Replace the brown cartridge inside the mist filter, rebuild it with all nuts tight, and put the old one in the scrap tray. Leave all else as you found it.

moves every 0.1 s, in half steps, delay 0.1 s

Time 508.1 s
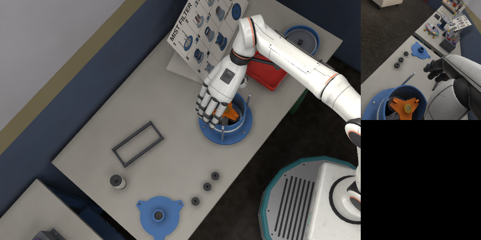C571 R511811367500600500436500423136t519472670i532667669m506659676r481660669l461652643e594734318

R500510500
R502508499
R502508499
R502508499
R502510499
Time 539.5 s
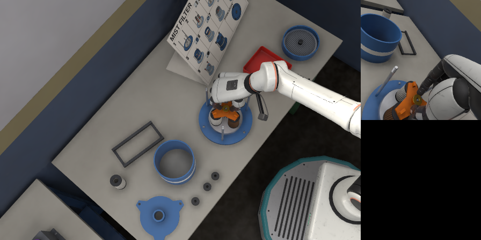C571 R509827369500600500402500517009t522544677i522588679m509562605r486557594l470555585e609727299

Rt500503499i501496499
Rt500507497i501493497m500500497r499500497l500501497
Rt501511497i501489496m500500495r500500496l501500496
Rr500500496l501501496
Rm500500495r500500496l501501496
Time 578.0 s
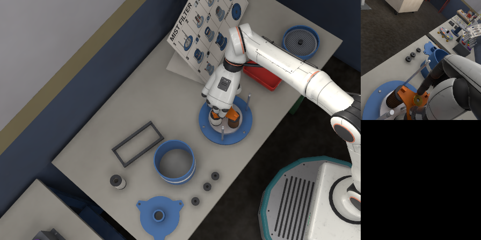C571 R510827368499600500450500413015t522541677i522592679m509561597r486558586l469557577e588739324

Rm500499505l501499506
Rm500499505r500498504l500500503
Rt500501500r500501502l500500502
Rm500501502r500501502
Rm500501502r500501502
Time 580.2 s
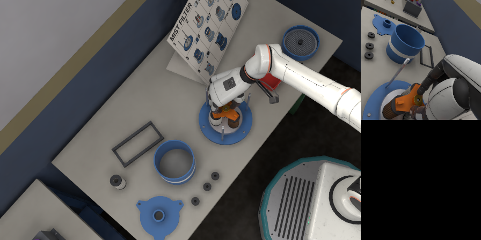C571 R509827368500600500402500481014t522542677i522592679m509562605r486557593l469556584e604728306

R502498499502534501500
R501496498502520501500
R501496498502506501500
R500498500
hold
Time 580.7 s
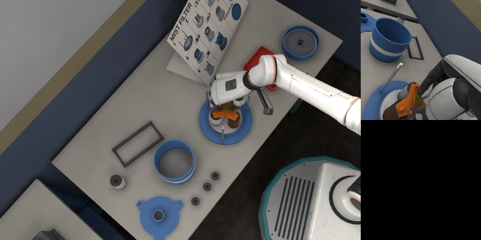C571 R509827368500600501400500500014t522542677i522592679m509562605r486557593l469556584e607727302

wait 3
Rt500505500i500495500
Rt500506500i500493500
Rt500506500
Rt500501499i500496499
Rt500506498i501494498
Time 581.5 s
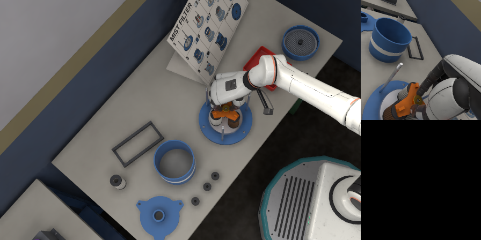C571 R509827368500600501400500500009t522544677i522587678m508562605r486557593l469556584e607727302

Rt500509497i501491497m500500496r500501497l501500497
Rt500513497i501489497r500500496l501501496
Rm500500495r500500496
Rm500500495r500500496l501501496
Rr500500496
Rm500500496r500501496l500501497
Rm500500496r500501496l500501497
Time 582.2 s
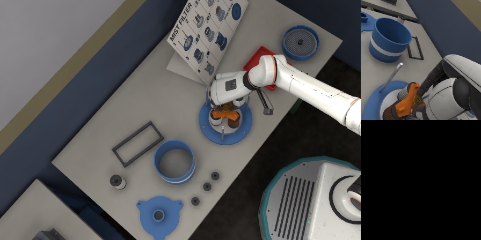C571 R509827368500600501400500500008t521545677i522586678m509562598r486557587l470557578e607727302

hold
Rm500500496r500501496l500501497
Rm500500496l500501497
hold
Rm500501496r499502498l500501498
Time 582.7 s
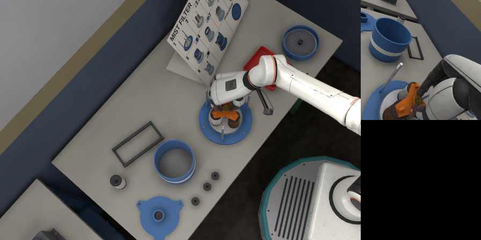C571 R509827368500600501400500500008t521545677i522586678m509563592r486558581l469559574e607727302

hold
hold
hold
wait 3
R500498500500496500500
R500498500500482500500
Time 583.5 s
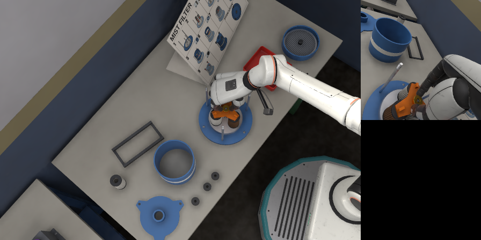C571 R509827368500600501400500499009t522545677i522586678m509564589r486560580l469560572e607727302

R501498498500468500500
R502498499500464500500
R502498501498462499500
R500500500498462499500
R500498500498462499500
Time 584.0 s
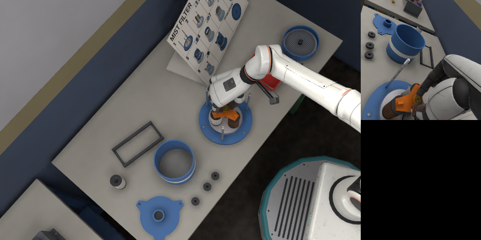C571 R509827368500600501406500466009t522545677i522586679m509564589r486560580l469560572e601730309

R500498500498462499500
R502500501498462499500
R502500499498462499500
R502500499498462499500
R500500500500462500500
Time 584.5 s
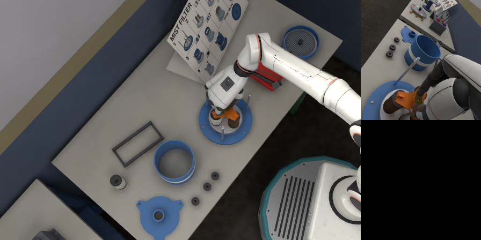C571 R510827368499600501424500435008t521546677i522587679m509564589r486560580l469560572e595734318

R500498500500462500500
R501498498499462498500
R501500498499462498500
R500500500499472498500
hold
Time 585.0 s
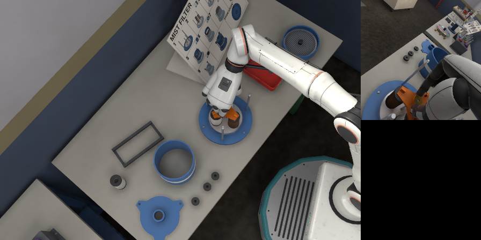C571 R510827368499600501449500414008t522546677i522587679m509564589r486560580l469560572e588739324

hold
R502498499500500500500
hold
hold
R501496498
hold
R501494498
R502498499
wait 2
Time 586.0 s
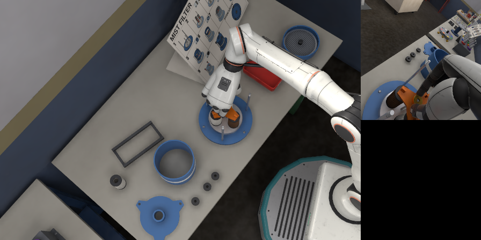C571 R510827368499600500450500414010t522545677i522587679m509564589r486560580l469560572e588739324

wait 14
Rt500507498i501493498
Rt500501500i500499500
Rt500499500i500501500
Rt500499500i500501500
Rt500498500i500502500
Rt500498500i500502500
Rt500496499i499504499m500498504r500499502l501498503
Rt500498499m500499506r500499505l500498504
Ri500502500m500499511r500499505l501497508
Rt500501500m500499509r500498509l500499504
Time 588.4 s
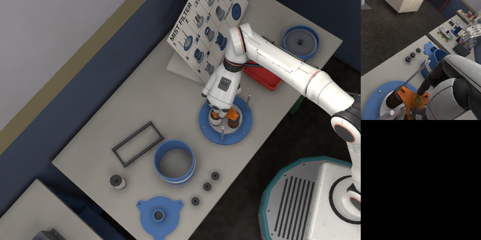C571 R510827368499600501450500413016t521541676i521593678m509562595r486559584l469558577e588739324

Ri500499500m500501506r500499507l500499503
Rm500500503r500499507l500500502
Rm500500503r500500503
Ri500499500m500500503r500500502l501500502
Rm499500503r500500501l501500502
Rl501500502
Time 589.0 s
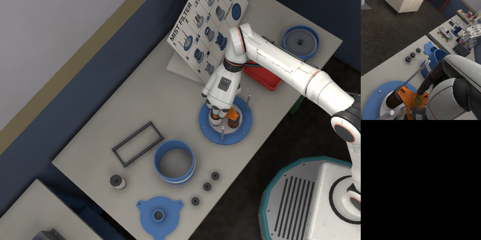C571 R510827368499600501450500413014t522541677i522592678m509562604r486557593l469557582e588739324

Rl500500502
Rm500500501l500499502
hold
Rl501499501
R502498499500506500500
R502498499500522500500
R501498498500534500500
R502498499500538500500
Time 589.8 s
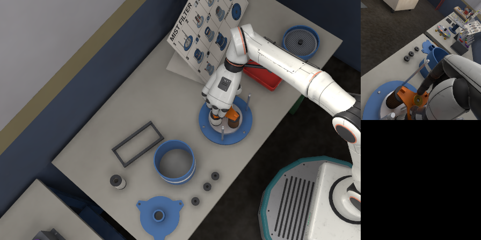C571 R510827368500600500441500420014t522541677i522592678m509561605r486557594l470555585e590737322

R502498499501538502500
R502496499501540502500
R502496499501538502500
R501498498501538502500
R501498498502538501500
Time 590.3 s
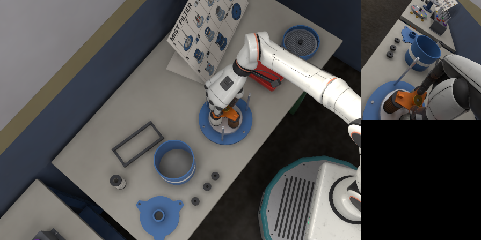C571 R510827368500600500416500446014t522541677i522592678m509561605r486557594l470555585e598732314

R502498499502538501500
R502498499501538502500
R501498496501538502500
R501496496502538501500
R501496498502538501500
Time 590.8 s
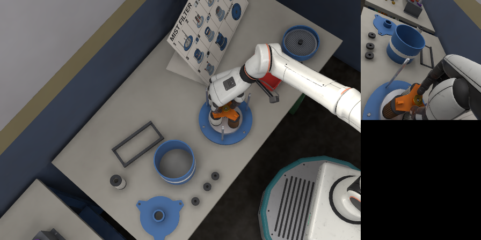C571 R509827368500600500402500480014t522541677i522592678m509561605r486557594l470555585e604728306

R502498499502534501500
R502498499502520501500
hold
hold
R500500500502500501500
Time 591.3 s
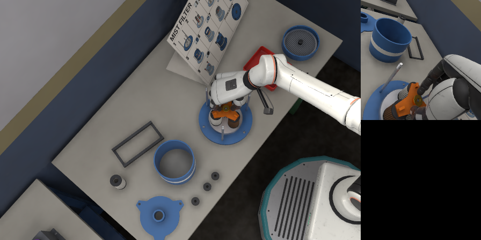C571 R509827368500600501400500500014t522541677i522592678m509561605r486557594l470555585e607727302

hold
hold
hold
Rt500505500i500494500
hold
Ri500493500
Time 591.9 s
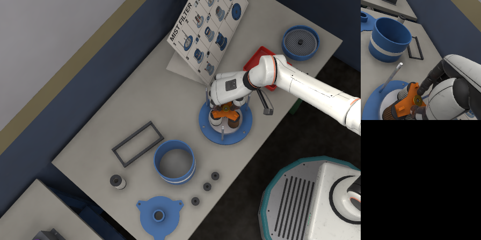C571 R509827368500600501400500500010t522544677i522588679m509561605r486557594l470555585e607727302

Rt500501499i500497499
Rt500505499i501493498m500500498r500500498l500500499
Rt501509498i502490497m500499495r500500496l501500496
Rt501510498i502489497r500500496
Rt501511497i502488496m500500495r500500496l501501496
Rm500500495r500500496l501501496
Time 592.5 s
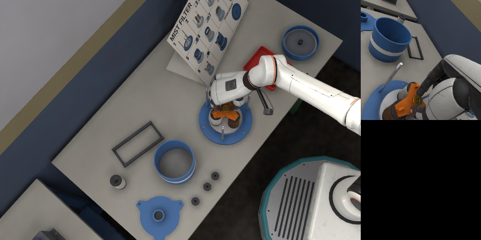C571 R509827368500600501400500500008t522544677i522587678m509561600r486557589l470556581e607727302

Rr500501496
Ri501489497m500500496r500501496l500501497
Rm500500496r500501496l500501497
hold
Rm500500496r500501496l500501497
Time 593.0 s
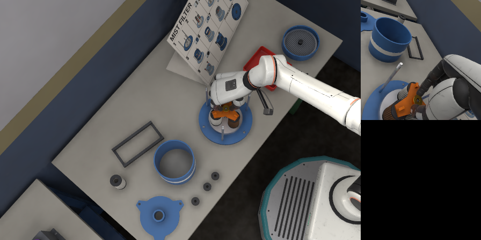C571 R509827368500600501400500500008t522545676i522587678m509561594r486558583l470558575e607727302

hold
Rm500501497r499502498l500501498
hold
Rm500502498r499502499l500501499
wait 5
R501498498500492500500
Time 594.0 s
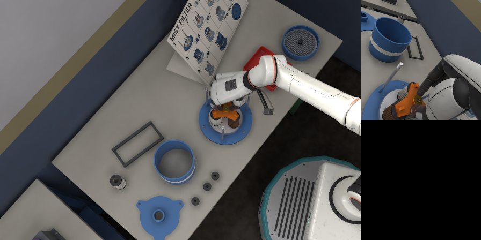C571 R509827368500600501400500500009t522545676i522587678m509564589r485560580l469560572e607727302

R501498498500476500500
R502498501500466500500
R502498501498462499500
R501498498498462499500
R500498500498462499500
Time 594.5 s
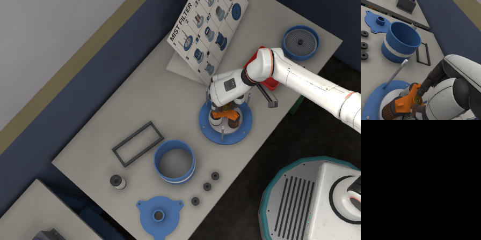C571 R509827368500600502404500474009t523545676i522587678m509564589r485560580l469560572e602729308

R502498501498462499500
R502498499498462499500
R501498498498464499500
R500498500498464499500
R500498500498462499500t498510498r500501499
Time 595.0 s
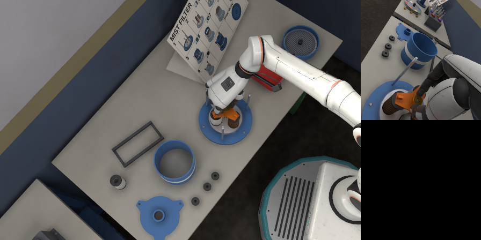C571 R510827368499600501419500441009t523545677i522586678m509564589r485560580l469560572e596733317

R501498498499462498500
R502500499499462498500
R502500501500462500500
R500498500500466500500
R500498500499480498500
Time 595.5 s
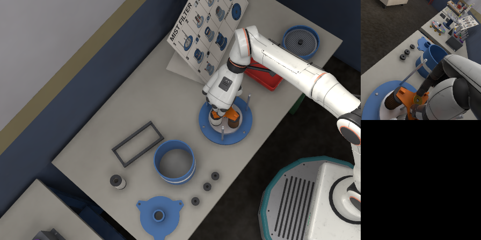C571 R510827368498600501445500416009t522545677i522587678m509564589r486561580l469560572e589738323

hold
hold
R502498499500500500500
hold
hold
R502496499
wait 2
R502494499
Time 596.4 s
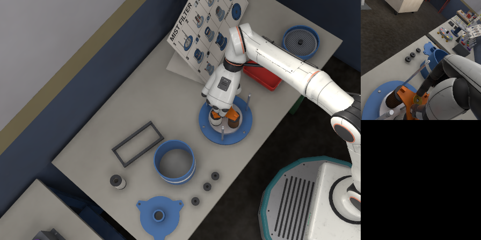C571 R510827368499600500450500413009t522545677i522587678m509564589r486561580l469560572e588739324

hold
R502498499
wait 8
Rt501510497
hold
hold
hold
hold
hold
hold
hold
R502498499t500506499i501494499
Rt500501500i500499500
Rt500499500i500501500
Rt500498500i500501500
Rt500498500i500502500
Rt500497500i499502500
Ri499503499
Rt500499499m500500503r500499502l500499502
Rm500498510r500497509l501497507
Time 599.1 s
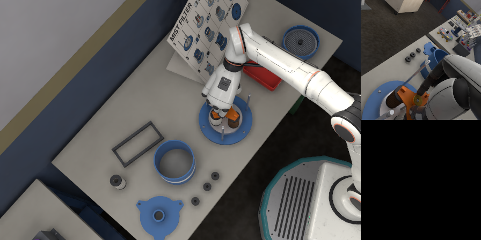C571 R510827368499600500450500413015t522541677i521591678m509564589r486561580l469560572e588739324

Rt500501500m500499507r500499507l501498505
Rm500497507r500499504l501498507
Ri500499500m500498506r500500503l501499506
Rt499500500
Rr500500503
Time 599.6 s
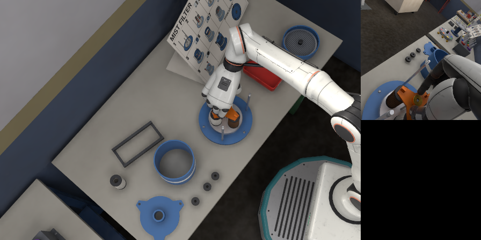C571 R510827368499600500450500413013t522542677i521592678m510560601r486558588l470556582e588739324

Rm499501502r500500503l500500502
Rm499501502r500500503
hold
Rm500501502r500499502
hold
Rm500502502
R502498499500508500500
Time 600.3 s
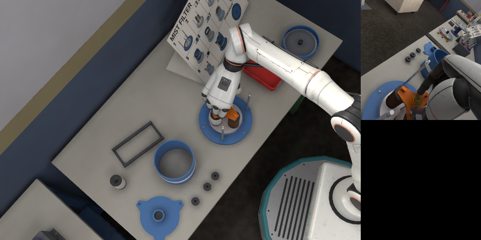C571 R510827368499600500450500413014t521541677i521592678m509561604r486557594l470556585e588739324

R501498498500522500500m500501501
R501496498500534500500
R502498499499538502500
R502498499501538502500
R502498499502538501500
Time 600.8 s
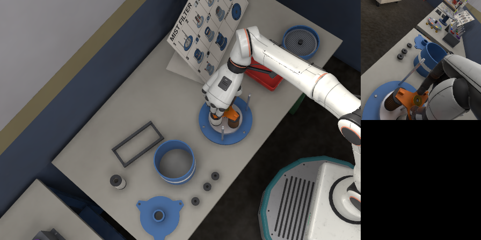C571 R510827368500600500430500429014t521541677i521592678m509562605r486557594l470556585e593735319

R503496497502538501500
R503496497501538502500
R502496499501538502500
R502498499501538502500
R501498498501538502500
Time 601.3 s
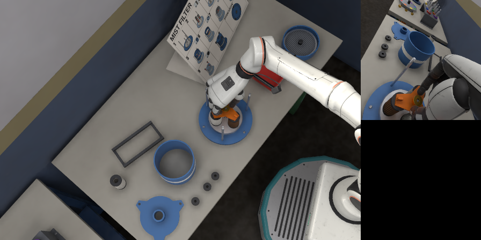C571 R510827368500600500409500459014t521541677i521592678m509562605r486557594l470556585e600730311

R501498496502538501500
R501498496502536501500
R501498498502536501500
R502498499502536501500
R502498499502522501500
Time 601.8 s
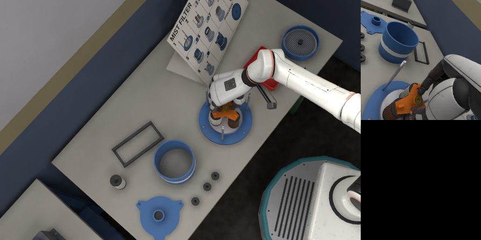C571 R509827368500600500400500493014t521541677i521592678m509562605r486557594l470556585e606728303

R501496498502508501500
hold
hold
R502500501
hold
hold
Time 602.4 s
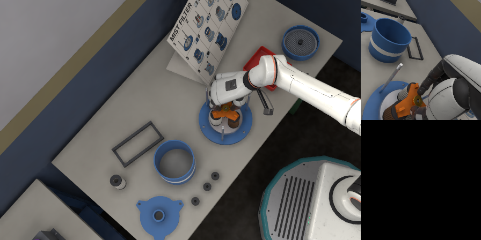C571 R509827368500600501400500500014t521541677i521592678m509562605r486557594l470556585e607727301

hold
Rt500505500i500495500
hold
Rt500505500i500495500
Rt500499500i501494500
Rt500503499i500496499m500500499l501500499
Rt501507498i501493498m500500496r500500497l501500497
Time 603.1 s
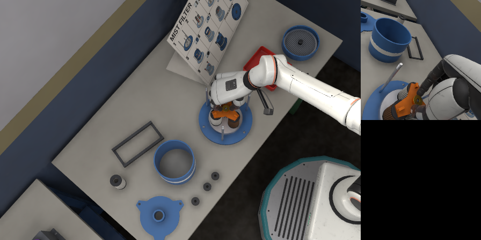C571 R509827368500600501400500500010t521544677i522587679m509562605r486557594l470556585e607727301

Rt501511497i502490496m500499495r500500496l501500496
Rm500500495r500500496
Rt501511497m500500495r500500496l501501496
Rm500500496r500500496
Rm500500496r500501496l501501497
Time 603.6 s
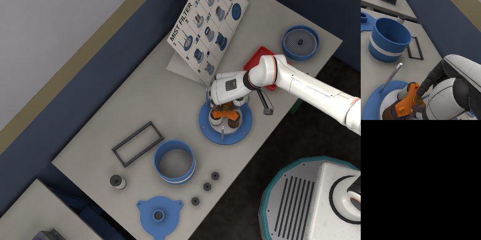C571 R509827368500600501400500500008t521545676i522587678m509562598r486557587l471557579e607727302

Rm500500496r500501496l500501497
hold
Rm500500496r500501496l500500497
Rm500500496r500501496l500501497
hold
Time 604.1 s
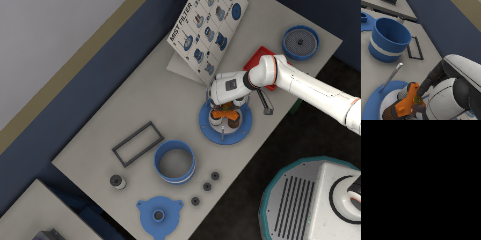C571 R509827368500600501400500500008t521545676i522587678m510562592r486558582l470558574e607727302

Rm500501497r499502498l500501498
hold
hold
Rm500501500r500502499l500501499
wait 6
R501498498500492500500
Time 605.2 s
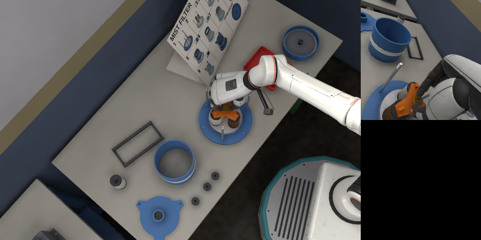C571 R509827368500600501400500500009t521545676i522587678m510564589r486561579l469560572e607727302

R501498498500476500500
R502498499500466500500
R502498501499462502500
R502498501498462501500
R500498500498464499500
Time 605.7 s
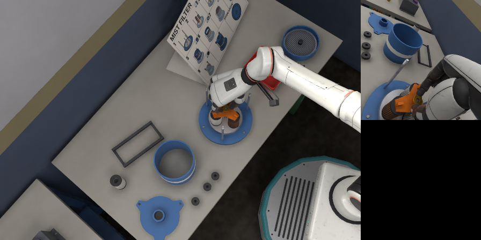C571 R510827368499600501404499470009t522546676i522587678m510564589r486561579l469560572e602729308

R500498500501464498500
R500498500498462499500
R502498501498462499500
R502500501498462499500
R500500500498462499500
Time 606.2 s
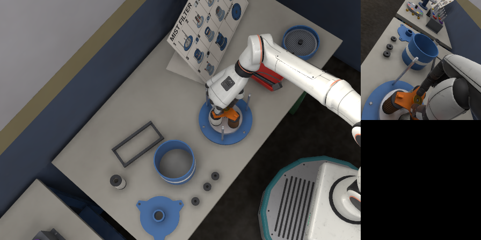C571 R510827368498600501421500438009t522546676i522587678m510564589r486561579l469560572e596733317

R500498500499462498500
R500498500501464498500
R501500498501464498500
R502500499499466498500
R502500501499478498500
